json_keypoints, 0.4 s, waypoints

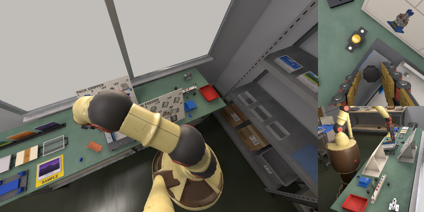R 375 574 133, 20 6 -98, 80 -58 13, 38. Base. Camera 39 191 955, 47 -7 -88, -13 -99 1
{"arm": {"points": [350.9, 566.6, 250.4, 351.3, 590.5, 129.2, 398.2, 556.6, 136.7]}, "base": [0.0, 0.0, 0.000]}

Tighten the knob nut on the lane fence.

{"arm": {"points": [352.0, 566.8, 250.4, 360.6, 584.6, 130.6, 390.4, 562.7, 135.3]}, "base": [0.1, -0.1, 0.000]}
